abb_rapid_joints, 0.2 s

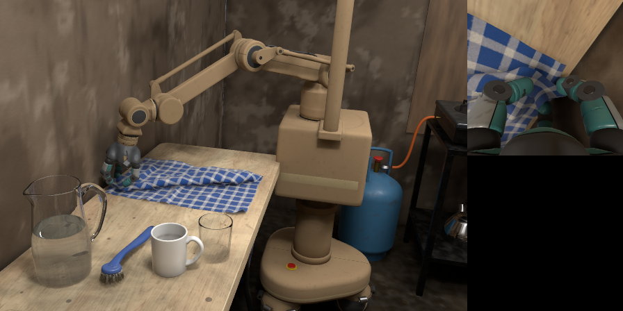R joints -47 78 116 -8 77 50, 599 573 39, 25 7 -96, 97 -4 25, 35, tips 0 -28 120, 24 14 120, -24 14 120. Torso joints 64. Camera -14 1713 592, 20 -91 -35, -97 -23 4
MoveAbsJ [-47.4,77.9,115.9,-8.3,77.2,50.2], vmax, fine, tool0;
g_MoveTo 35.0;
Set_thumb [0.0,-28.2,119.9];
Set_index [24.0,13.9,119.8];
Set_middle [-24.1,13.9,119.8];
Set_torso [64.5];

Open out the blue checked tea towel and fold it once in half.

MoveAbsJ [-47.4,77.6,115.9,-8.3,77.2,50.2], vmax, fine, tool0;
g_MoveTo 35.1;
Set_thumb [0.0,-27.6,119.8];
Set_index [24.0,14.3,120.0];
Set_middle [-24.0,14.4,119.9];
